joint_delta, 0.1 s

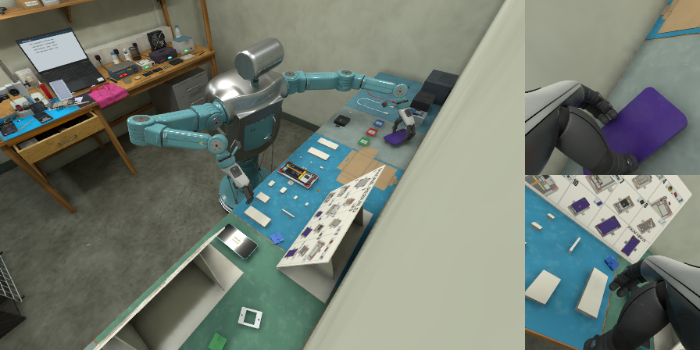R joints 9 107 12 136 73 -58 59, 473 -325 96, 0 0 -100, 100 0 0, 75, tips 15 2 124, 21 91 125, 4 92 125. L joints 104 62 -87 42 110 -58 -38, 645 579 36, 1 0 -100, -98 20 -1, 59, tips 16 -11 125, 21 -84 126, 4 -87 125. Torso joints 144. Base. Camera 999 -622 846, -54 41 -73, 63 78 -2

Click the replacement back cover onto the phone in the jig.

R495501500500496502502499t500500500i500500500m500500500 L545535449594490510559485t500495500i500501500m500503500 T501
